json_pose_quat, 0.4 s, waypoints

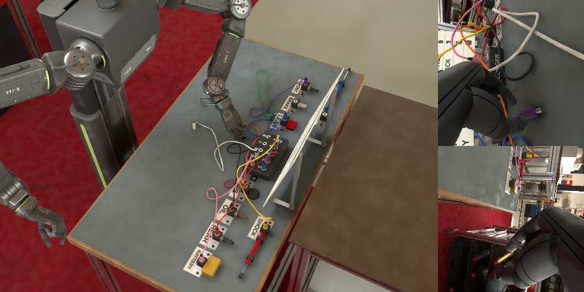R 156 -554 150, 44 -55 -71, 78 62 0, 12, tips 13 22 105, 13 57 105, 6 36 62, -8 34 56, -18 33 50. L 408 135 29, 42 28 -86, -56 83 0, 8, tips 13 -26 104, 13 -56 105, 5 -36 61, -8 -34 54, -18 -33 49. Base. Camera 900 -897 1381, -31 55 -78, 89 46 -3
{"right": {"position": [0.156, -0.554, 0.150], "rotation": [0.343, 0.402, 0.833, -0.166], "gripper": 0.012, "thumb": [0.013, 0.022, 0.105], "index": [0.013, 0.057, 0.105], "middle": [0.006, 0.036, 0.062], "ring": [-0.008, 0.034, 0.056], "little": [-0.018, 0.033, 0.050]}, "left": {"position": [0.408, 0.135, 0.029], "rotation": [0.249, -0.285, 0.922, 0.076], "gripper": 0.008, "thumb": [0.013, -0.026, 0.104], "index": [0.013, -0.056, 0.105], "middle": [0.005, -0.036, 0.061], "ring": [-0.008, -0.034, 0.054], "little": [-0.018, -0.033, 0.049]}, "base": [0.000, 0.000, 0.000]}

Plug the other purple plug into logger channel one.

{"right": {"middle": [0.005, 0.037, 0.062], "ring": [-0.008, 0.034, 0.055]}, "left": {"position": [0.408, 0.135, 0.042], "gripper": 0.011, "thumb": [0.012, -0.022, 0.105], "index": [0.013, -0.057, 0.106], "middle": [0.005, -0.036, 0.063], "ring": [-0.008, -0.034, 0.056], "little": [-0.018, -0.033, 0.050]}}
